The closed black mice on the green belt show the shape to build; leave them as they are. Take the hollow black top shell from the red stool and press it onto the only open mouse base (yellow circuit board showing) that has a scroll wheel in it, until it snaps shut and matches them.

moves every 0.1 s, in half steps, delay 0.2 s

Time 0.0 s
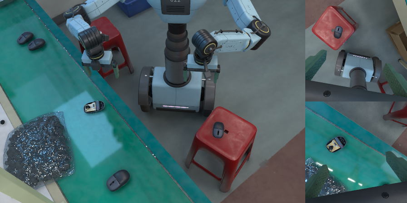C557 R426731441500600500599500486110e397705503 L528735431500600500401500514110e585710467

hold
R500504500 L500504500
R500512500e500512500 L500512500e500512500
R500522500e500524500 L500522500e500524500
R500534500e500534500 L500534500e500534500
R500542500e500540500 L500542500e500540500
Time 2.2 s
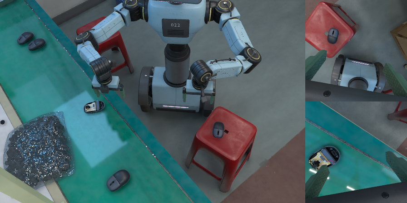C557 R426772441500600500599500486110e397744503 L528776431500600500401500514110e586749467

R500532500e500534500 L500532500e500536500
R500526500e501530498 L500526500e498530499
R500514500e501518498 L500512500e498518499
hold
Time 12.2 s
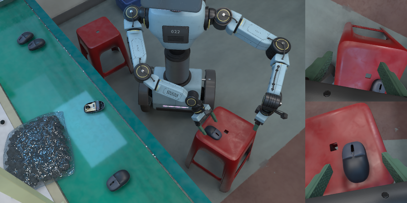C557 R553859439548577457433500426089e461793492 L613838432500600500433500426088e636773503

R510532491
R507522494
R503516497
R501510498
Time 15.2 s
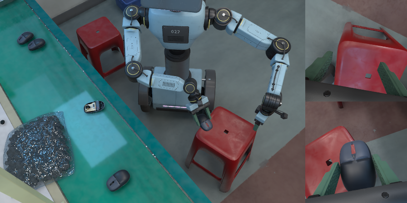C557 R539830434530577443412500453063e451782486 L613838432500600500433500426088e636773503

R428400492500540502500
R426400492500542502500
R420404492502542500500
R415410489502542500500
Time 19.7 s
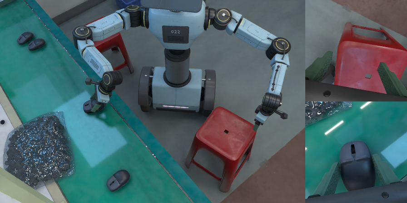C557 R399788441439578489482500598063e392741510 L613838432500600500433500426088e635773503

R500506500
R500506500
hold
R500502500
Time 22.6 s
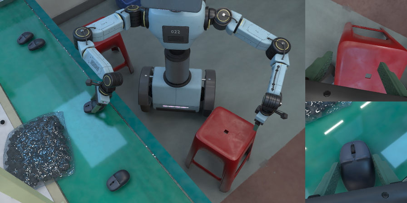C557 R399790441439578489482500598063e392742510 L613838432500600500433500426088e635773503

hold
R500498500
R507478503
R516452507e508470500
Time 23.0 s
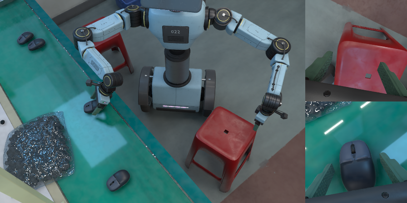C557 R399791441439578489482500598089e392743510 L613838432500600500433500426088e635773503

R531426517e514436505
R540412532e520410514
R542416538e521410522
R535434537e520428522
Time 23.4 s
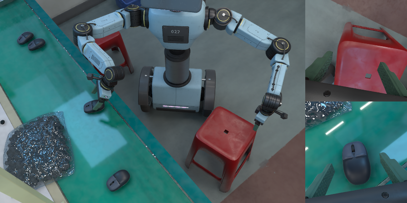C557 R404779444439578488481500598089e393736510 L613837432500600500433500426088e635773503

R520462522e513460513
R506486509
hold
hold
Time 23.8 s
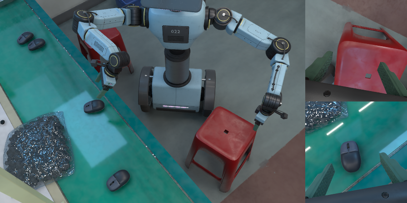C557 R410767450439578488481500598089e397721514 L613838432500600500433500426088e635773503

hold
hold
hold
hold
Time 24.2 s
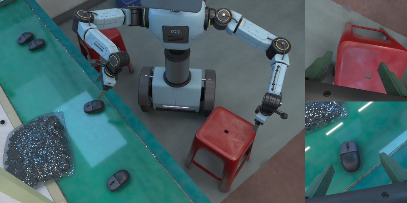C557 R410767450439578489482500598089e397721515 L613838432500600500433500426088e635773503

hold
hold
hold
hold
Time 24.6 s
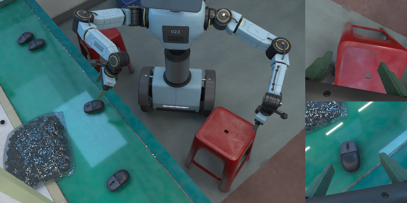C557 R410767450439578489482500598089e397721514 L613838432500600500433500426088e635773503

done
